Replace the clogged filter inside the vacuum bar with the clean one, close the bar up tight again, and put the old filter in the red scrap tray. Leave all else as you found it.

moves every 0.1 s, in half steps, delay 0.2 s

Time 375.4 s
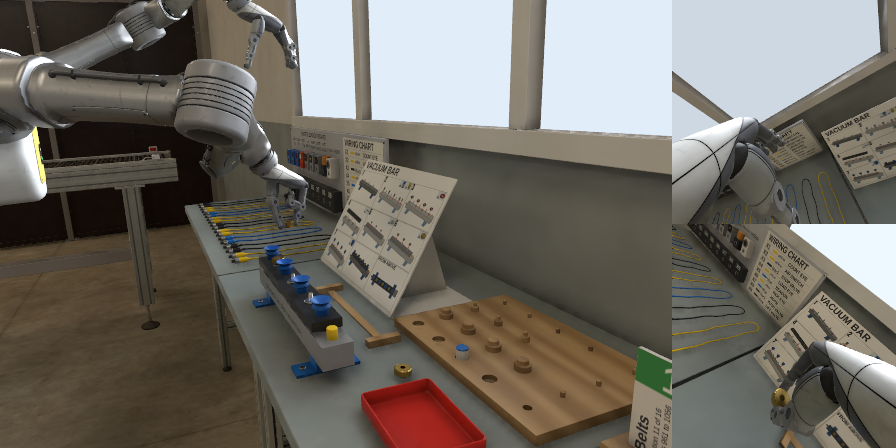C515 R465573544498600500579501562012t515531634i517570636m507549568r489546560e456504440 L459479588501600502415502447104t509510633i525388635m506387635r489387631e365449620

R482536576499506498500t500511497
R486552561502504499500t500511497
R491564540502502499500t500511497e494550548
R494568523t500511497
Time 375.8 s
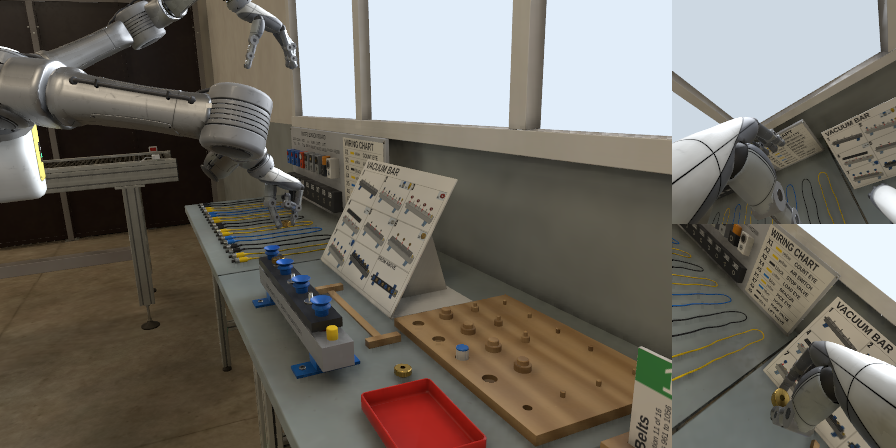C515 R462580560499600499582501557012t515531634i517570636m507549568r489546560e457512458 L459479588501600502415502447104t509510633i525388635m506387635r489387631e365448620

R497566509t501511497
R497560502t501511497
R496554501t501511497
R496550501t501511497e490528510
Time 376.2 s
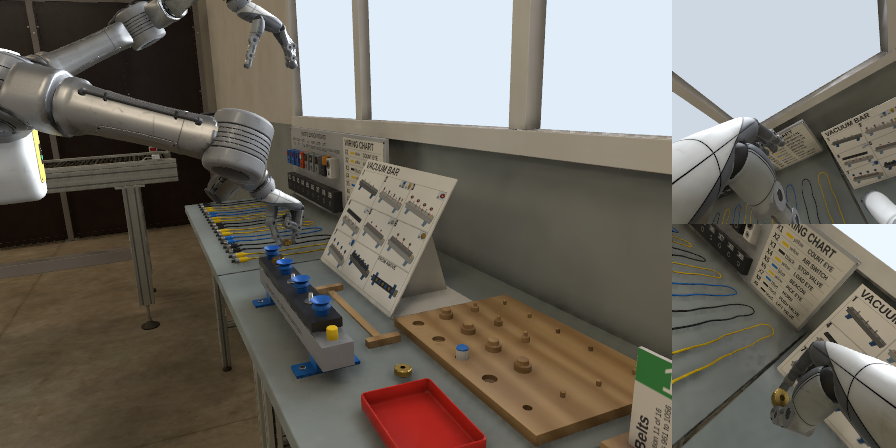C515 R462594563499600499582501557012t515531634i517570636m507549568r489546560e455522462 L459479588501600502415502447104t509510633i525388635m506387635r489387631e365449619

R498540501t500507499i501492498
R498530501t500506499i501493498m500500501r500500501
R498520501t500505499i500495499
R498510501t500505499m500499503r500499502
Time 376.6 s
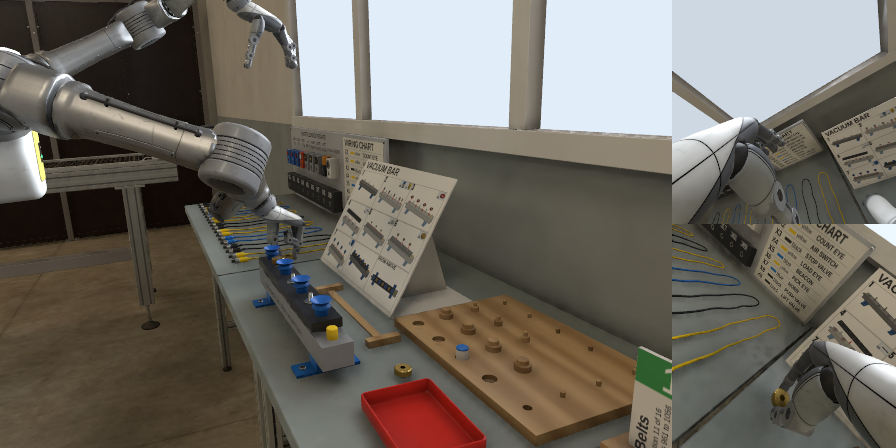C515 R462603564499600500582501557012t515531634i517570636m507549568r489546560e453527463 L459479588501600502415502447104t509510633i525388635m506387635r489387631e365448620

R497504499m500499503r500499503
hold
hold
hold
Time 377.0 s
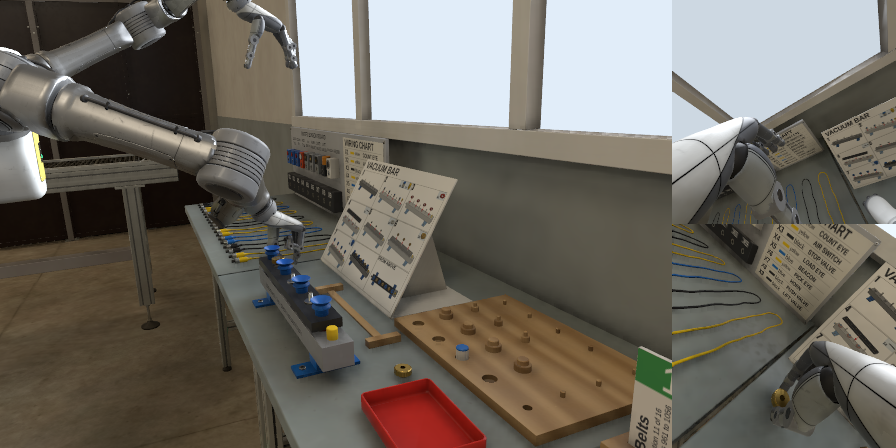C515 R462604564499600500582501557012t515531634i516570636m507547571r489545563e453528463 L459479588501600502415502447104t509510633i525388635m506387635r489387631e365448620

hold
R500500500
hold
R497502499
R497504499
R497506499
